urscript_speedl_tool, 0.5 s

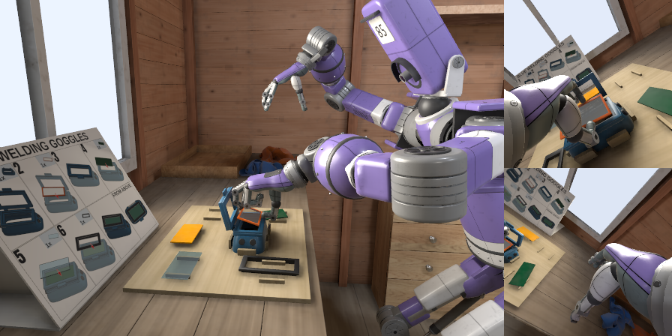R 103 62 1102, 0 100 0, -100 0 7, 96, tips 15 -12 123, 21 106 124, 4 106 125, -13 107 122. L -2 297 787, -32 94 10, 94 33 -12, 28, tips 17 -18 107, 16 -78 108, 6 -45 63, -10 -43 56. Camera 365, 0 23 97, 100 0 0

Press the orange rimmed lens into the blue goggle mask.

speedl(in_tool([0.000, 0.000, 0.000, 0.00, 0.00, 0.00]), a=5) # right
rq_move(0) # right
set_thumb([0.000, 0.000, 0.000]) # right
set_index([0.000, 0.000, 0.000]) # right
set_middle([0.000, 0.000, 0.000]) # right
set_ring([0.000, 0.000, 0.000]) # right
speedl(in_tool([0.006, 0.011, 0.008, 0.01, 0.02, 0.00]), a=5) # left
rq_move(220) # left
set_thumb([0.000, 0.000, 0.000]) # left
set_index([0.000, 0.000, 0.000]) # left
set_middle([0.000, 0.000, 0.000]) # left
set_ring([0.000, 0.000, 0.000]) # left
